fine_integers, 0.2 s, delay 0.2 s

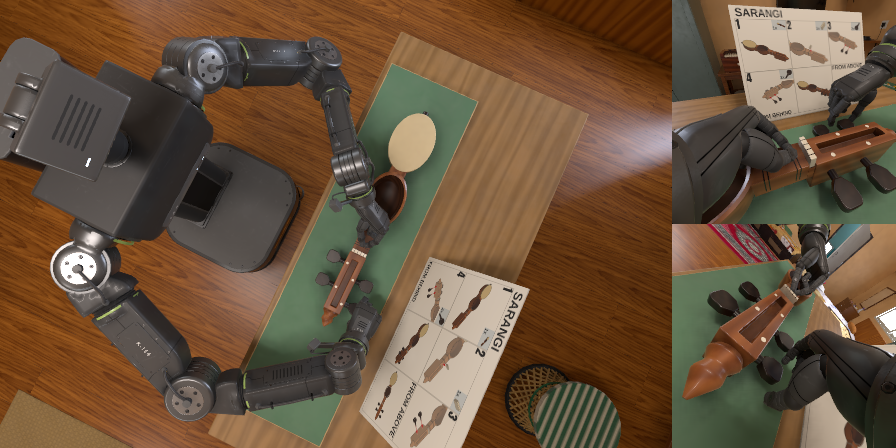R 578 -88 53, 5 4 -100, -1 100 3, 29, tips 13 11 105, 13 68 105, 5 37 62, -8 34 55, -18 33 50. L 515 65 87, 3 -65 -76, -100 -3 -2, 0, tips 17 -35 103, 15 -43 103, 6 -38 53, -8 -36 47, -18 -35 43. Base. Camera 484 0 1095, -5 7 -100, 90 44 -1
57779,-8791,5260,-207,30885,546,2871,1257,1084,10464,1259,6755,10537,522,3674,6225,-817,3380,5512,-1780,3311,4974,51492,6452,8739,18372,-18050,7001,0,1664,-3506,10318,1465,-4278,10327,574,-3829,5315,-813,-3610,4719,-1827,-3529,4264,0,0,0

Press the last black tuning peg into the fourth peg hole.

57405,-8741,5153,-256,30845,-1349,2426,1258,1441,10465,1259,6353,10536,522,3627,6156,-821,3404,5520,-1771,3319,4960,51289,6168,7125,18411,-18041,6705,0,1360,-4033,10128,1458,-3910,10234,573,-3745,5367,-811,-3535,4756,-1781,-3461,4316,15,1,2
